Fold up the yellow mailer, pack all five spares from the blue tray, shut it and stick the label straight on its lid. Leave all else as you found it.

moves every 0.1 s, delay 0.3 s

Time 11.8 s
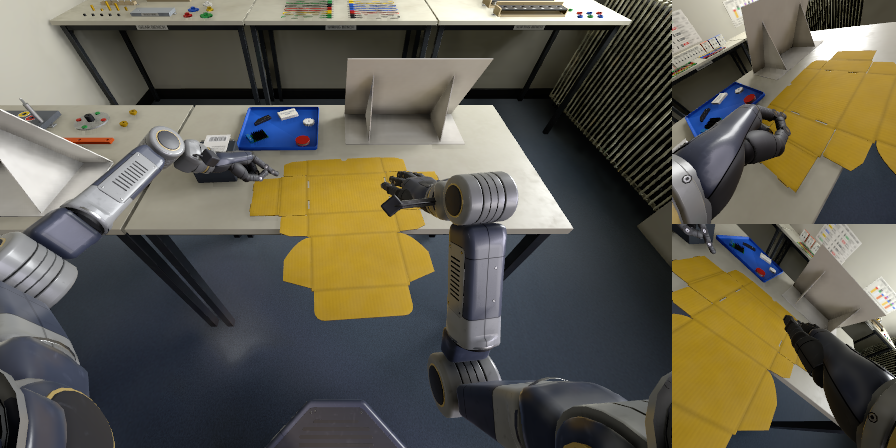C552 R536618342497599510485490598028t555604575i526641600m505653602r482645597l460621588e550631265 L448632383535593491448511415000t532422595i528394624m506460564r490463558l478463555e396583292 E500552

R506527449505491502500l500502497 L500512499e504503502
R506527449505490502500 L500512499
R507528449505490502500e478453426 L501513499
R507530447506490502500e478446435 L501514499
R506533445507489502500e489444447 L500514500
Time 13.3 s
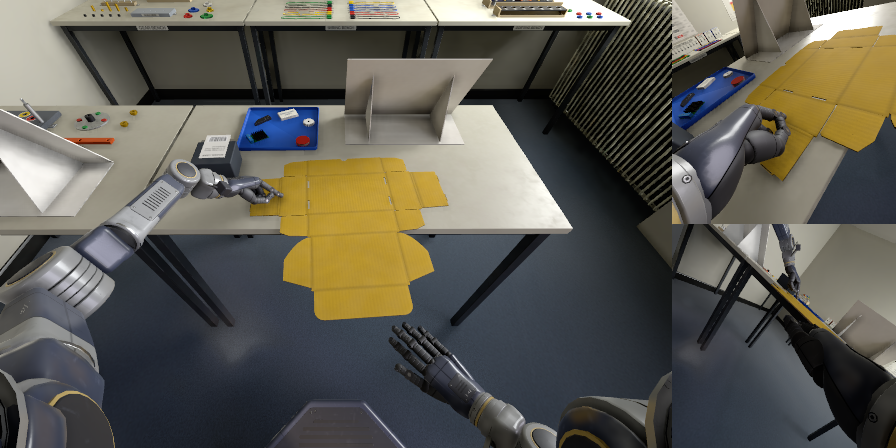C552 R543675282468587537443451566028t555604575i526641600m505653602r482645597l461621588e546610188 L448652384535593491448511415000t532422595i528394624m506460564r490463558l478463555e402593293 E500552

hold
hold
R501500499
R501500498 L500499500
hold
hold
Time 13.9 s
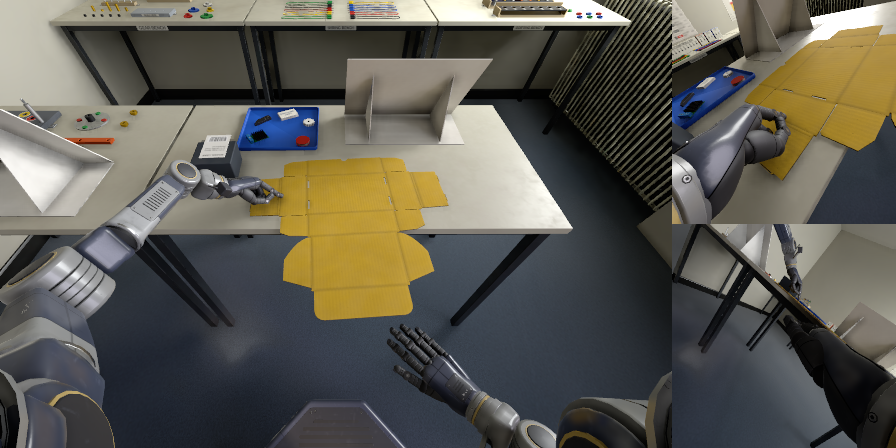C552 R542677283466586537442450564028t555604575i526641600m505653602r482645597l461621588e547612189 L448652384535593491448511415000t532422595i528394624m506460564r490463558l478463555e402593293 E500552

hold
R495499511 L500501498
R489499522 L500503498
R486498527 L500504498
R486496526 L500504498500499500500i500497498
R490489519500500499500 L500504498i500497498
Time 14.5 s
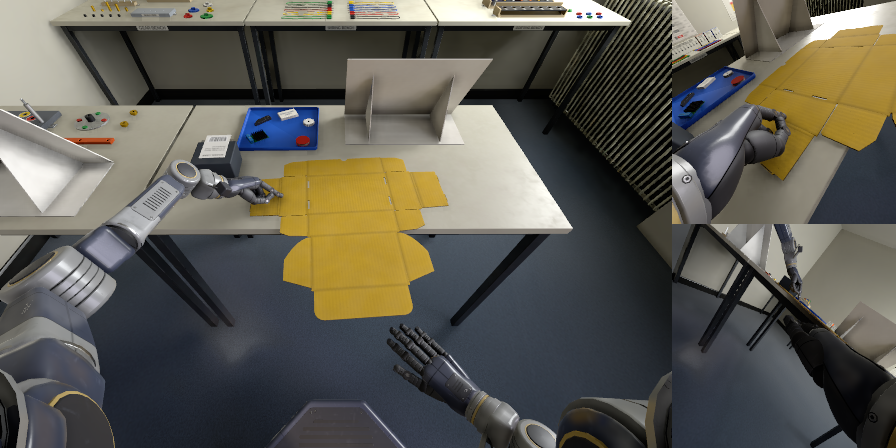C552 R542677285466586537442450564028t555604575i526641600m505653602r482645597l461621587e547613190 L448653384535593491448511415000t532422595i528394624m506460564r490463558l478463555e403593294 E500552

R494481512 L500504498i499497497
R497474507500500500500 Li499496497
R499469505 L501503498i498497497
R500465506500501500500m499500500 Li498499497
R499463509500502500500 L500501499i498501498
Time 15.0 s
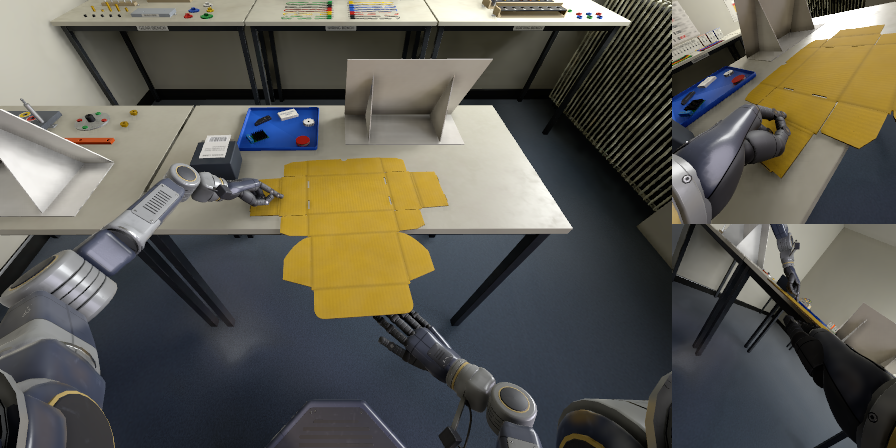C552 R535672297467587537442451564029t555604575i526642600m505653602r482645597l461621587e549617194 L448654384536593492449512415000t532422595i530391623m506460564r490463558l478463555e403594293 E500552

R498463512499502500500m499501500 Li498503499
R497464516499503499500l499502497 Li499502501
R495467524499504499500i501502497 Li499503502
R493471530499504499500i501501499 Li499504503
R492473534499504499500m500501498l500502497
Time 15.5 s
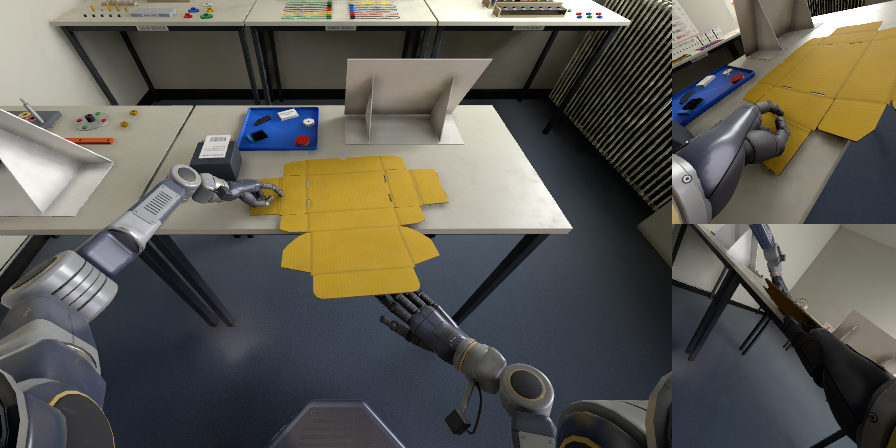C552 R535653301468587537443451566029t555604575i526642600m504653602r482645598l460622587e550616194 L448654384536593492449512415000t532422595i529387617m506460564r490463558l478463555e403594293 E500552

R493475533499504499500 Li498507503
R496484520499503499500i500501498 Li498508504
Ri500501498
Ri500501499m501504494 Li498509504
Ri500500499m501505493 Li497509504
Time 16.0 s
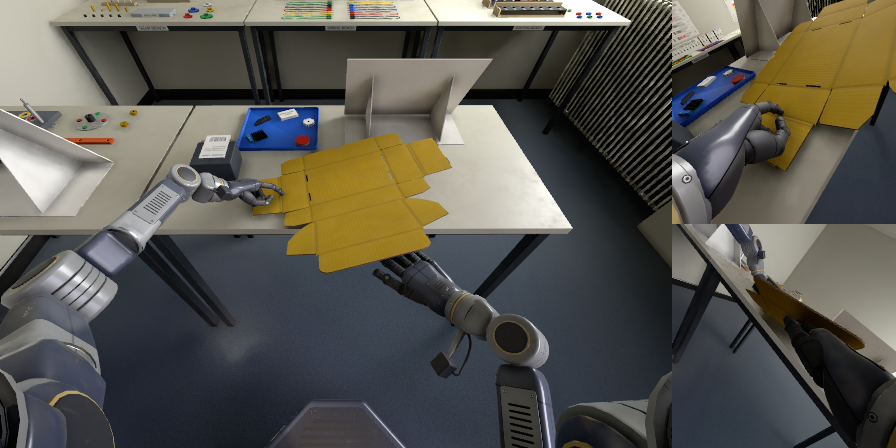C552 R531638318473589536447455572028t555604575i527642599m504651606r482645598l460621587e552626209 L448654384536593492449512415000t532422595i530384618m506460564r490463558l478463555e403594293 E500552

Ri500501499m500505493 Li498510504
Ri500501498m500505492 Li498510504
R500499500m500506491 Li498508503
R501502496501499501500i500502497m499506491 Li498509504
R504511483501498501500i500503497m499506490
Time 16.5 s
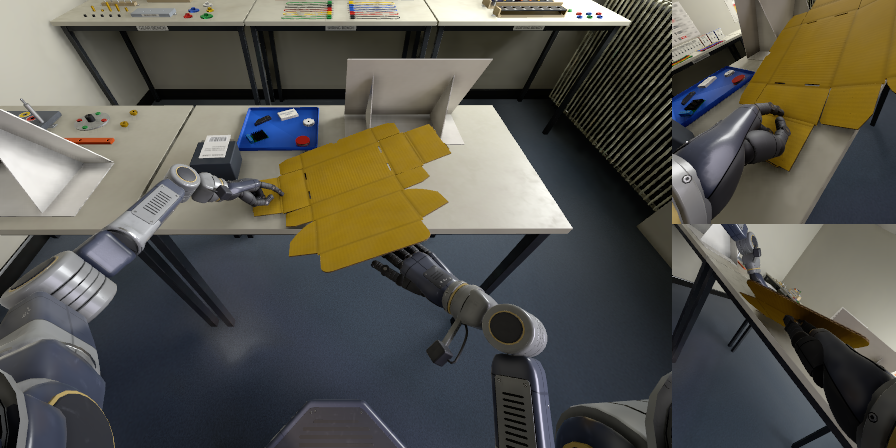C552 R531637319474590536447456573027t555604575i527642599m505650607r482645598l461621587e552627211 L448654384536593492449513415000t532422595i529386619m506460564r490463558l478463555e403594293 E500552

R507520470502497501500m499507489 Li498510504
R508525464502496502500i500502497m500506489 Li498510504
R507528466502496502500i500502498m500506490 Li498510503
R506532474502496501500i500500499m500503495
R504536481501496501500i500499500m500501498 Li499508502
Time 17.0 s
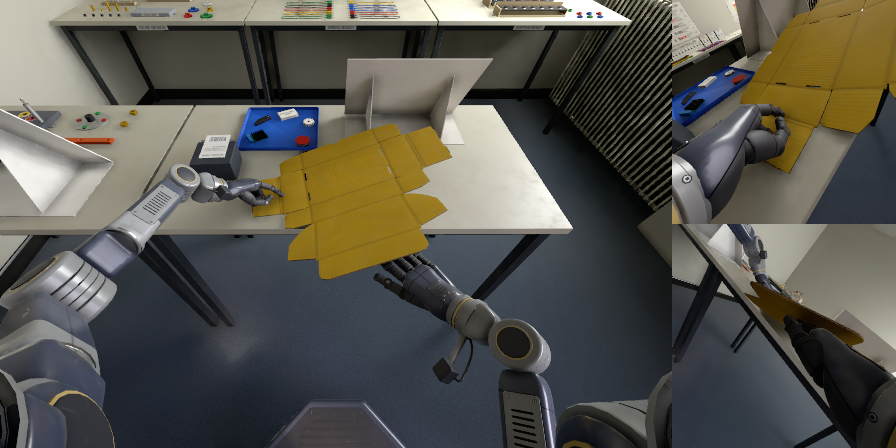C552 R532641312472589536446454570030t555604575i527643597m504654600r482645597l461621587e552623203 L448654384537593492449513415000t532422595i529389621m506460564r490463558l478463555e403594292 E500552

R500538485501497501500i500499501m501499501
R496537486501497501500m501499502
R489533488500496500500m501499503
R484529491500496500500m500499503 Li500506502
R482528492500496500500m500499503
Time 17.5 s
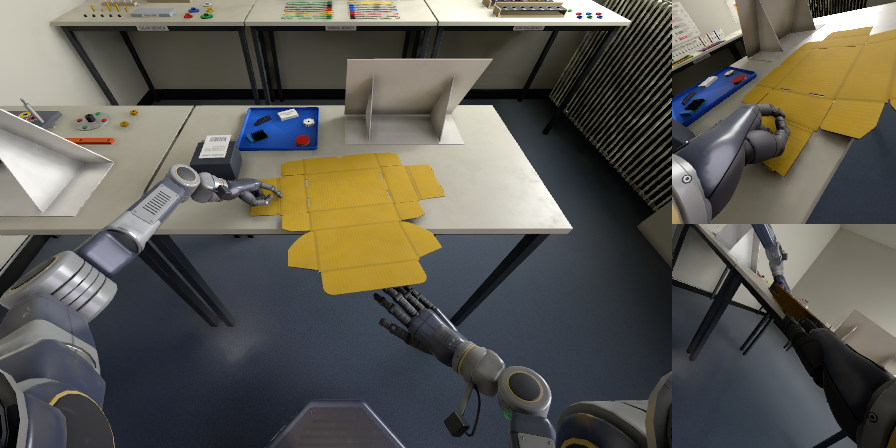C552 R534660299467587537443450565032t555604575i527643596m504658594r482645597l461621587e551615193 L448654384537593492450513415000t532422595i528392622m506460564r490463558l478463555e403594293 E500552

R483525492500496500500m500498503 Li500505502
R490515495m500497504
Rm500497504
hold
Li499505501
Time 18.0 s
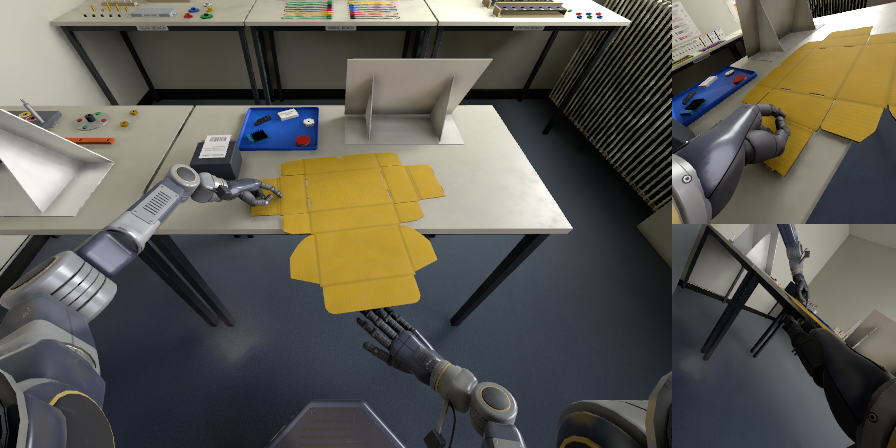C552 R527675294464587535439450561031t555604575i527644597m505656597r482645597l461622587e550616194 L448654384537593492450513415000t532422595i529392622m506460564r490463558l478463555e403594293 E500552

R499499502500499500500 L502501498
R494499510500495500500 L503496499500502501500i499504501
R487499516500493500500 L504491501
R478498513500495500500 L506494505502503500500i500502501
R474497505 L507501506503504499500i501497499
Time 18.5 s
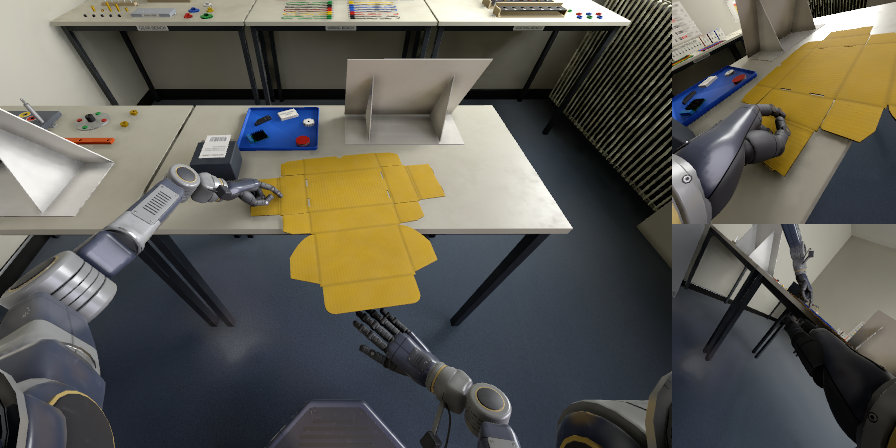C552 R525677294464587534437450560030t555604575i527644597m505653602r482645597l461622587e551617194 L448654384536593492450513415000t532422595i529391622m506460564r490463558l478463555e403594293 E500552

R483498501 L506509502i501495499
R493496499 L502513500501500499500
R496484500 L501508499i500498499
R495471502 Li499500500
R494466504500501500500 L501504499i498502500
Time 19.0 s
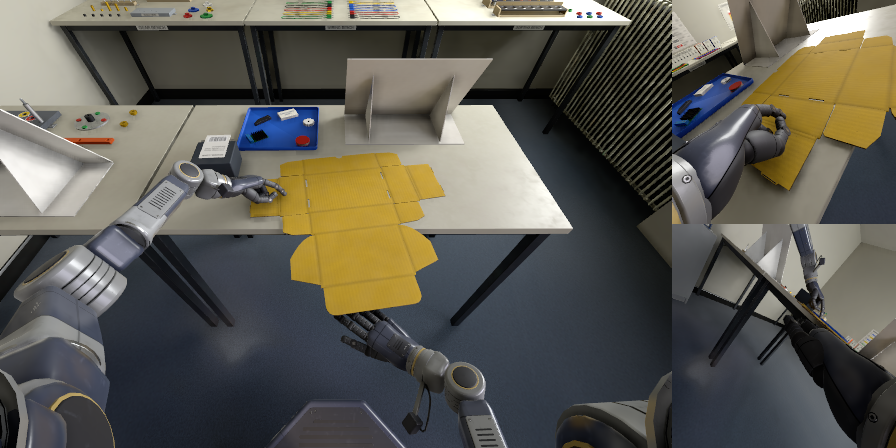C552 R515677299462587531433450555030t555604575i527644597m505653602r482645597l461622587e553620199 L450654386537593493445515418000t532422595i529392622m506460564r490463558l478463555e406595295 E500552

R494465505 Li497503501
R493463508500503500500
R493463511499505499500l499502497
R492464515499505499500l499502498
R491466520499505499500l500501498 Li497504502
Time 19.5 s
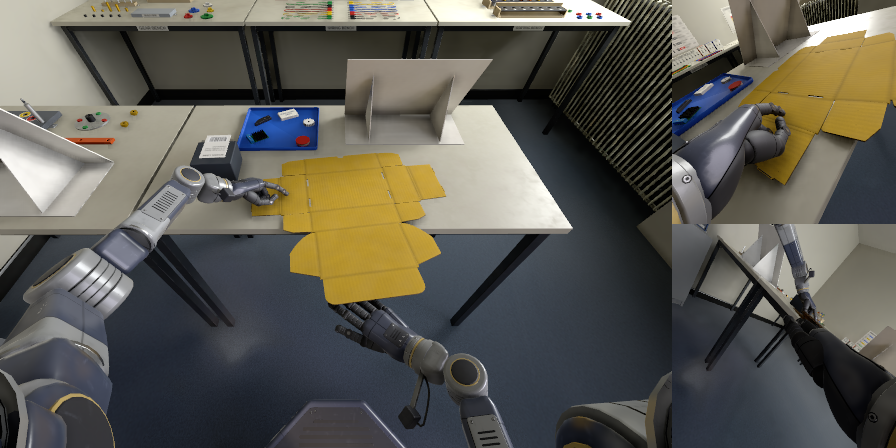C552 R512665301462587532434451556029t555604575i527644597m505653602r482645597l460622587e554619197 L450656387538592495446518418000t532422595i531388620m506460564r490463558l478463555e407596295 E500552

R491470527499506499500l500501498
R492473533499507499500 Li497505502
R491477536498507499500r500502498l499500500 Li497506503
R491481537498508499500r499502497l500500501 Li497507503
R491488539498508499500 Li497508503
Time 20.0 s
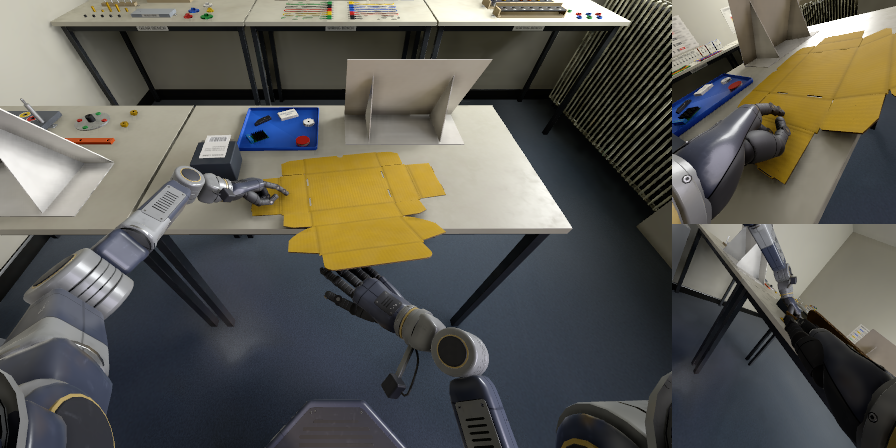C552 R508645310467588533438453563030t555604575i527644597m505653602r483644599l460623585e553624205 L451656387538592495446518418000t532422595i530387620m506460564r490463558l478463555e407596295 E500552

R490494542498508499500
R490496543499508498500l500501499 Li497509504
R490496538499507498500 Li497511504
R494497522
Li497512504
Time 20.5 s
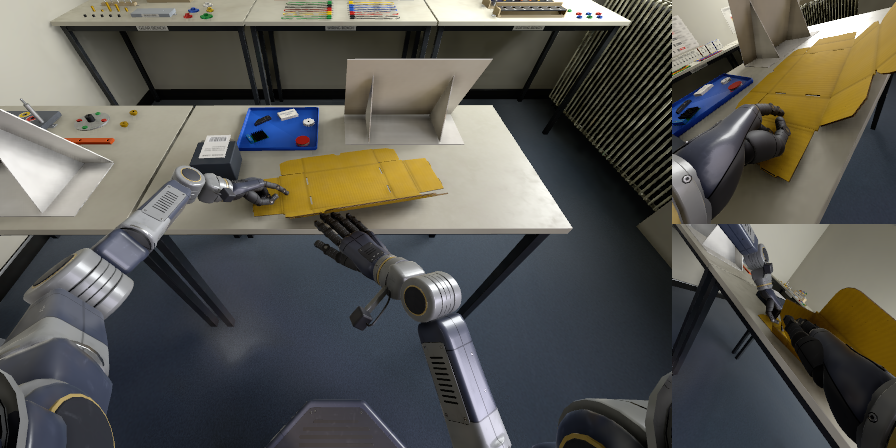C552 R503636330474590534446457573030t555604575i527644597m505653602r483644598l460623585e553633232 L451655387538592495446518418000t532422595i529386620m506460564r490463558l478463555e407596295 E500552

Rm499501500r499500500
R501499499
Rm498501498r499500501 Li498512504
hold
Rm498502497 L499506497i498513504
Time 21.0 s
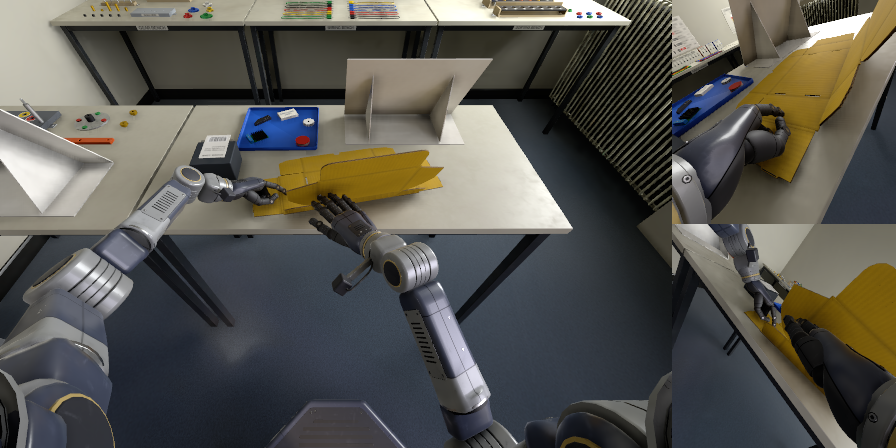C552 R500635343479591534451460577029t555604575i527644597m505652603r482645597l460624584e553634244 L451655387538592495446518418000t532422595i528388621m506460564r490463558l478463555e407596295 E500552

R498497504499501500500m500500499r499501498 L499507497
R494491513498503499500m501499500r499501498
R489486522497505498500 Li497514504
R486485528496505498500m500505494 L500507498498501502500i497515504
R486487530495505498500m500506493r500502498 L499507497
